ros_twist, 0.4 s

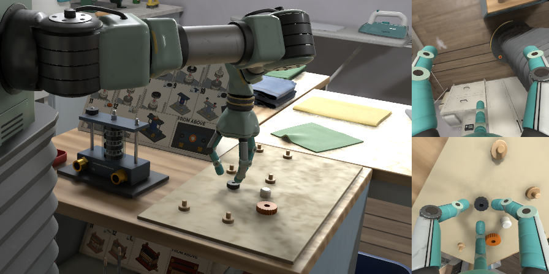R 518 -417 910, -1 1 -100, -9 -100 -1, 43, tips 0 -30 146, 25 15 146, -26 15 147. L 360 274 1176, 0 0 -100, 0 -100 0, 142, tips 0 82 147, 71 -41 147, -71 -41 147. Base. Camera -762 -519 1429, 94 12 -33, 15 -99 7

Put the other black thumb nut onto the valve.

right_twist: {linear: {x: 0.001, y: -0.001, z: -0.019}, angular: {x: -0.02, y: -0.02, z: 0.00}}
right_gripper: {position: 0.044}
right_thumb: {thumb_x: 0.000, thumb_y: 0.000, thumb_z: 0.000}
right_index: {index_x: 0.000, index_y: 0.000, index_z: 0.000}
right_middle: {middle_x: 0.003, middle_y: -0.001, middle_z: 0.001}
left_twist: {linear: {x: 0.000, y: 0.000, z: 0.000}, angular: {x: 0.00, y: 0.00, z: 0.00}}
left_gripper: {position: 0.142}
left_thumb: {thumb_x: 0.000, thumb_y: 0.000, thumb_z: 0.000}
left_index: {index_x: 0.000, index_y: 0.000, index_z: 0.000}
left_middle: {middle_x: 0.000, middle_y: 0.000, middle_z: 0.000}
cmd_vel: {linear: {x: 0.000, y: 0.000}, angular: {z: 0.000}}
